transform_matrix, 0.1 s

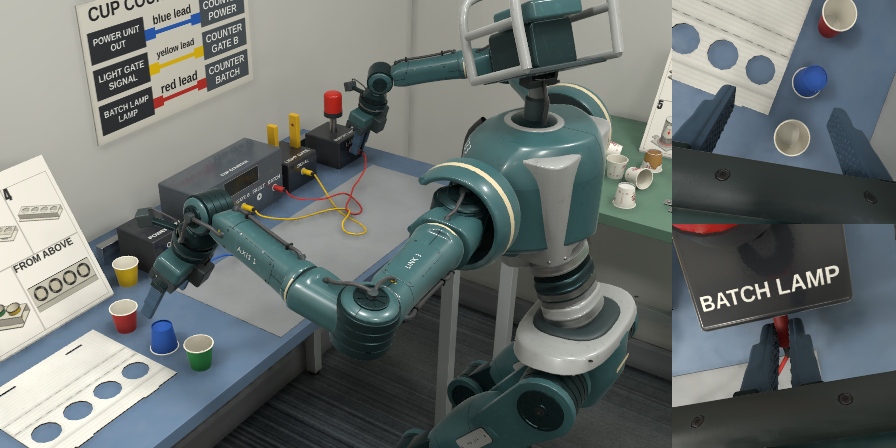R 614 -318 48, 32 0 -95, -1 -100 0, 11. L 416 535 153, 49 8 -87, 16 -99 0, 80. Base. Camera -502 1324 940, 51 -71 -49, -82 -58 -2
right matrix: 0.947 -0.012 0.322 0.614 -0.011 -1.000 -0.005 -0.318 0.322 0.001 -0.947 0.048; gripper: 0.011
left matrix: 0.855 0.157 0.495 0.416 0.135 -0.988 0.079 0.535 0.501 -0.001 -0.865 0.153; gripper: 0.080
base: 0.000 0.000 0.000

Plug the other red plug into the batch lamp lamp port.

right matrix: 0.944 -0.011 0.330 0.620 -0.011 -1.000 -0.003 -0.318 0.330 0.000 -0.944 0.047; gripper: 0.000
left matrix: 0.856 0.156 0.493 0.416 0.135 -0.988 0.079 0.535 0.499 -0.001 -0.867 0.153
